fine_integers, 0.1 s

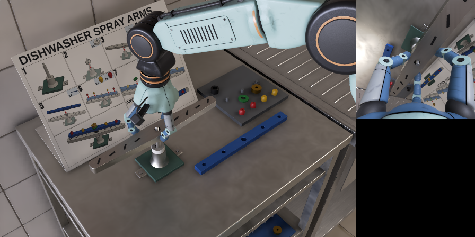R 484 321 121, 1 1 -100, 97 23 1, 63, tips 0 -20 149, 40 29 147, -39 29 147. Camera -117 537 775, 66 -29 -70, -42 -91 -2
48383,32072,12081,19531,24566,201,6302,0,-2015,14868,3968,2913,14661,-3949,2929,14671

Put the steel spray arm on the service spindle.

48384,32071,9780,19530,24560,200,4829,0,-760,14353,3851,2076,14647,-3846,2093,14660
